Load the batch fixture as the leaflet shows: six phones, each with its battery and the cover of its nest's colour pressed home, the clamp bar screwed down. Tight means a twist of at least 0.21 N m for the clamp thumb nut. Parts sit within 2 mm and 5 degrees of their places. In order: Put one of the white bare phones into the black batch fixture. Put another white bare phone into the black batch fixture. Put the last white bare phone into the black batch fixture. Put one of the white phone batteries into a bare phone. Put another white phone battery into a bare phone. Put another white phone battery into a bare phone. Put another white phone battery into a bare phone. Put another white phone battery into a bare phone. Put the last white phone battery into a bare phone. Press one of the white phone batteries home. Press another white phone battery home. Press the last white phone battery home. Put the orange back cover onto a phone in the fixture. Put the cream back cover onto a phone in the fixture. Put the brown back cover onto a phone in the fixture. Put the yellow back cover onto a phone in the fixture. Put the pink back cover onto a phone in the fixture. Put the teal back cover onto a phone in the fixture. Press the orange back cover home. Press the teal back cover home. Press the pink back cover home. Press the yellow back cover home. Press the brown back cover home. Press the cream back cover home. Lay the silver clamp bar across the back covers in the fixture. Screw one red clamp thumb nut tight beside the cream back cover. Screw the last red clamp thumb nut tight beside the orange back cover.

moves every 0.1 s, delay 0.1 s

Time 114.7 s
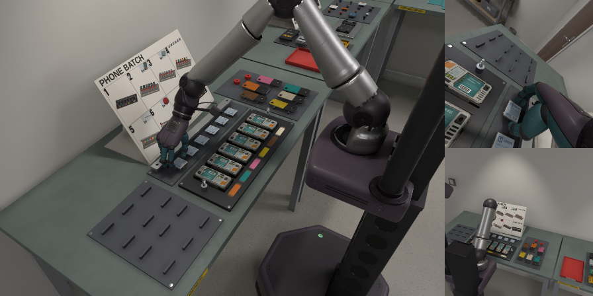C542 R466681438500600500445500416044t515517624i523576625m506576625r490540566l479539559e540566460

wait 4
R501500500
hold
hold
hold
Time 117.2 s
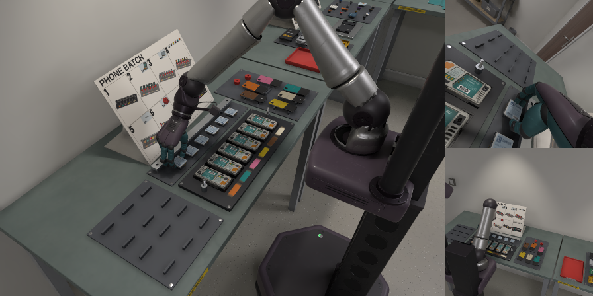C542 R466680438500600500445500416033t515523624i523571625m507571625r491540559l479540553e540566460

R516483492502499503500r499501499l500501499
R523489488503499505500e520482493
R531496482504499506500
R537499477505498508500i500494499r500501499l500501499
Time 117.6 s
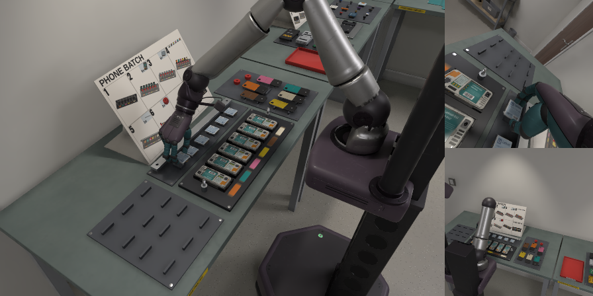C542 R470674436497600502446500416033t515523624i523571625m507571625r490541557l478541552e546560458

R541500475505498509500
R542499477506498509500
R539499481505498508500
R533499485504498506500
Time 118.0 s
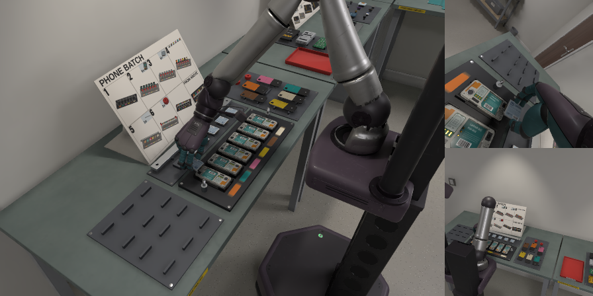C542 R481674429488599508447500415032t515523624i524570625m507571625r490542556l478542551e555555458

R525502489503499505500e514497509
R515505493
R508506496
R504504498
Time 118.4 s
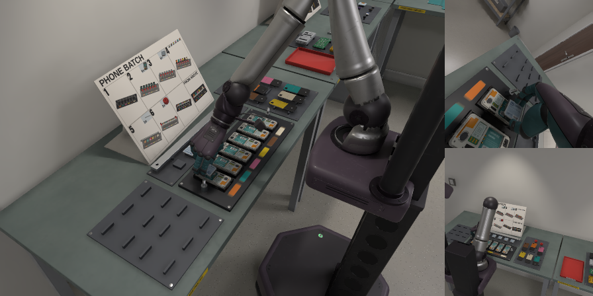C542 R490675425481598512449500414032t515523624i524570625m507571625r490542556l478542551e560553461

hold
hold
hold
hold
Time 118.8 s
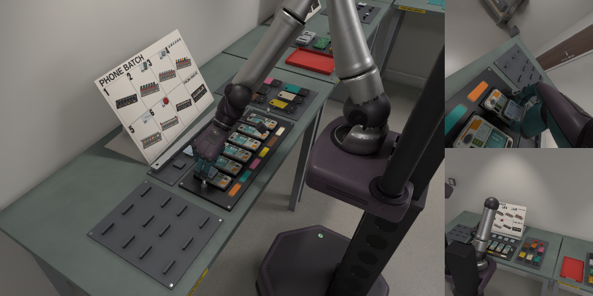C542 R490676424481597512449500414032t515523624i524570625m507571625r490542556l478542551e560553462

R501501501
R501501501499500501500
R501502501
R501502501
R501502500
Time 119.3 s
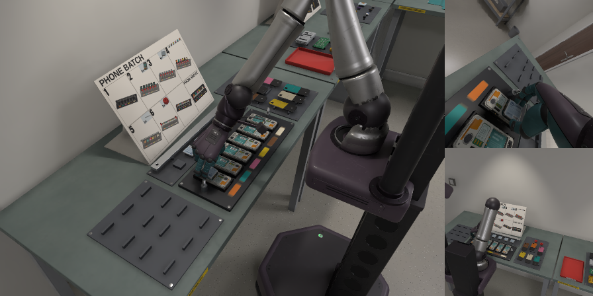C542 R490676424480597511448499414032t515523624i524570625m507571625r490542556l478542551e560554464

R501502500
hold
R501501501
hold
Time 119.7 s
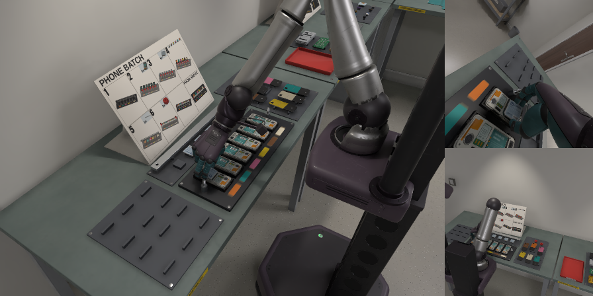C542 R490677424480597511449499414032t515523624i524570625m507571625r490542556l478542551e559555465

hold
hold
R502500500
R503500500
hold
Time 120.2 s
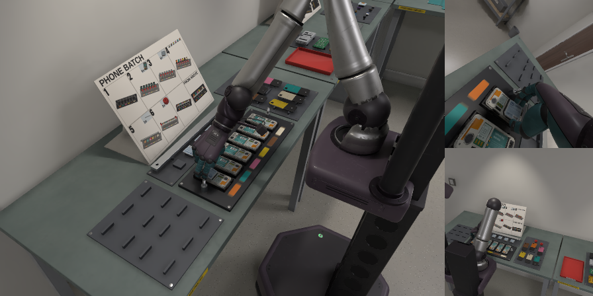C542 R490678424480597511449499414032t515523624i524570625m507571625r490542556l478542551e559556466

hold
hold
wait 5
R501500500t501509498i499496499m499496499r500501500
Rt500503500i500499500m500499500
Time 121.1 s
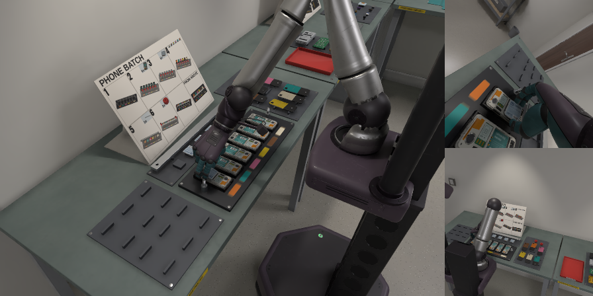C542 R491678424480597511449499414032t515523624i524570625m507571625r490542556l478542551e559556466

Rt500499500i500501500m500501500r500499500
R501499500t500497500i500503500m500503500r500499500
Rt500496500i500505500m500505500
hold
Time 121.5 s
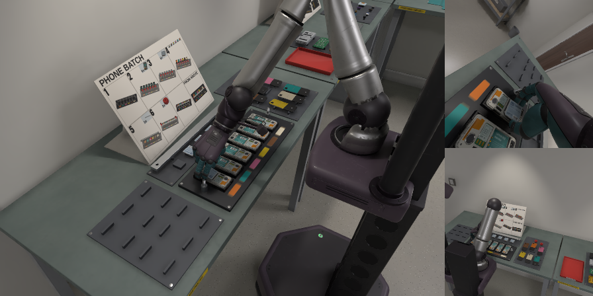C542 R491678424480597511449499414037t515521624i524573625m506573625r490542556l478542551e559556466

Rt500497500m500502500r500500503l500498503
Ri500501500r500499504l500499503
Ri500501500r500499503l500499503
Rr500500502
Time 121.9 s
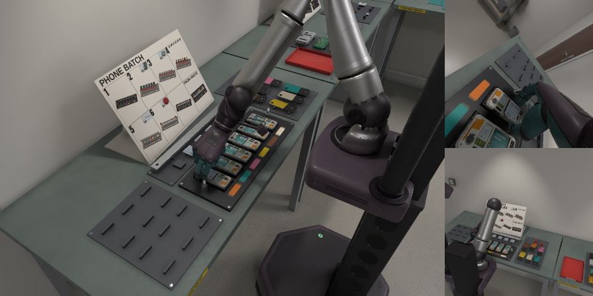C542 R491678424480597511449499414044t515517624i524576625m506576625r490541559l478541554e559556466

Ri500501500r500500502l500500502
Rl501500501
hold
Ri500502500l501499501
hold
R501497500
R501493500
R500490502
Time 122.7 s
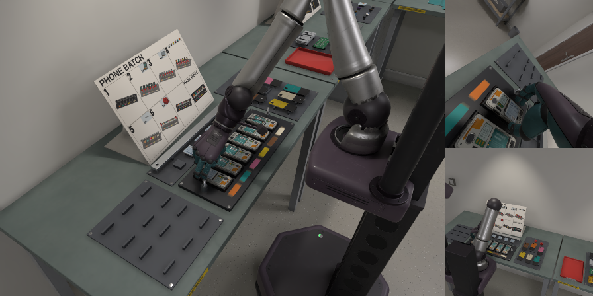C542 R491677424480597511449499414044t515517624i524577625m506576625r490541562l479540556e559556466

R498487506500500499500
R493488513499500497500i500499500r500500502l500500501
R488492521498500496500m500501500l500500502
R483497530497500494500r500500502
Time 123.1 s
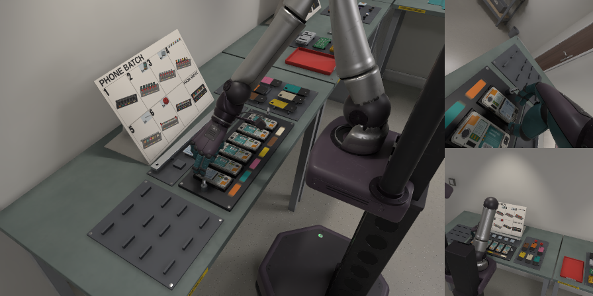C542 R489674426482598510449499414044t515517624i524577625m506576625r490541563l479540557e561553461

R479500538496500493500r500500502l500500502
R476502543495500492500
R475503545495500491500
R477503543495500491500r500499501
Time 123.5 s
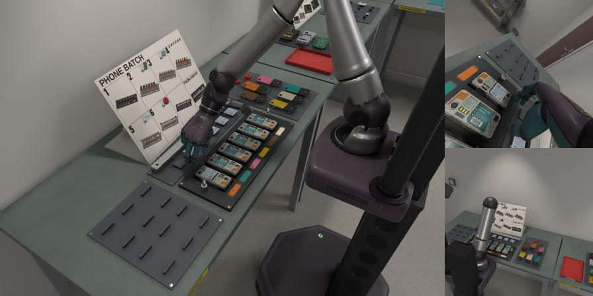C542 R482674438490599505449499414045t515517624i524577625m506577625r490541565l479540559e557555460

R480503538496500492500
R484505530497500494500
R489507522
R493511514499500498500
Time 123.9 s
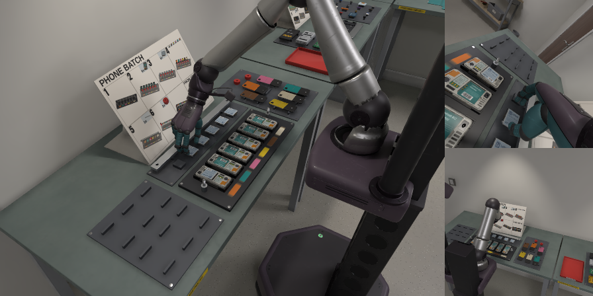C542 R476675450498600501449500414045t515517624i524577625m506577625r490540566l479540559e549561464

R497514508
R499515504e489510504
R500514502
R501510501
